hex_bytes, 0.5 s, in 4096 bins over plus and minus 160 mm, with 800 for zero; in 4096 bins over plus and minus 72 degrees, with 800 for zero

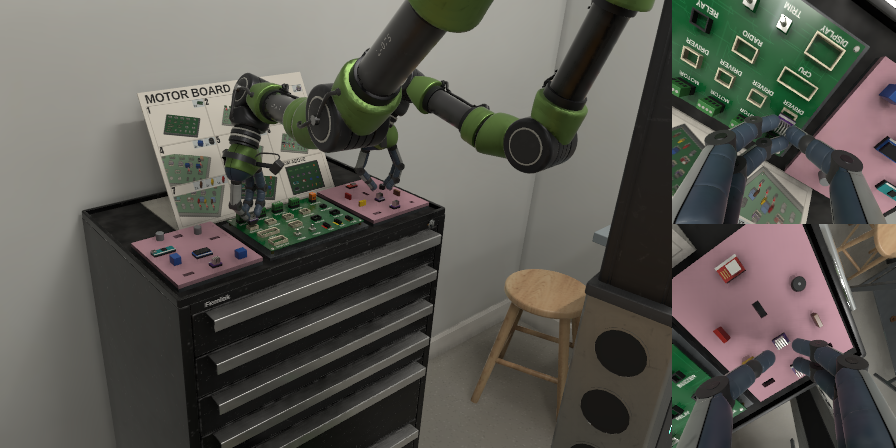R 121 531 1362, 12 99 3, 97 -13 23, 18, tips 0 -18 145, 12 17 147, -12 17 147. L -162 537 1189, 5 99 12, -41 13 -90, 0, tips 0 10 145, 12 -13 147, -12 -1 144. Base. Camera 593, 1 43 91, 100 -3 0

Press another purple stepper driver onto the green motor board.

7FD7F1804800800800DC48008008008008008008008008007F780A7FD800800800FFF800800800800800800800800800800800800
